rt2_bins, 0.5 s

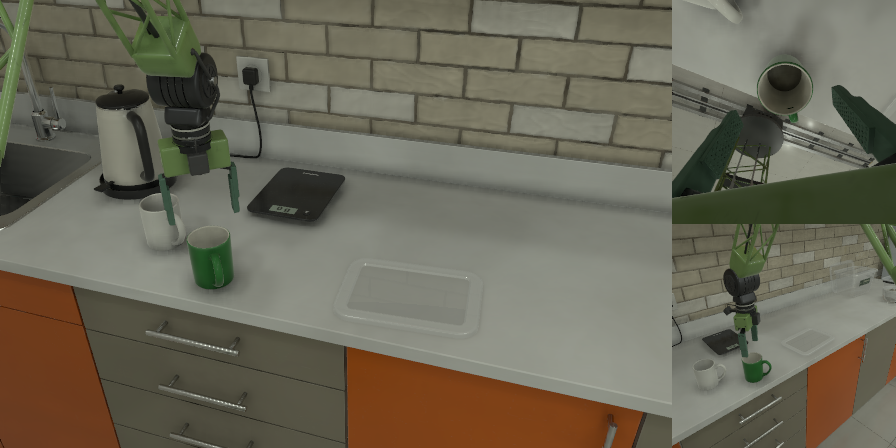R 772 77 153, 0 0 -100, 63 -78 0, 104. Base. Camera -75 -473 728, 80 28 -53, 32 -95 -2

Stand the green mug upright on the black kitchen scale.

0 128 127 101 128 128 128 0 128 128 128
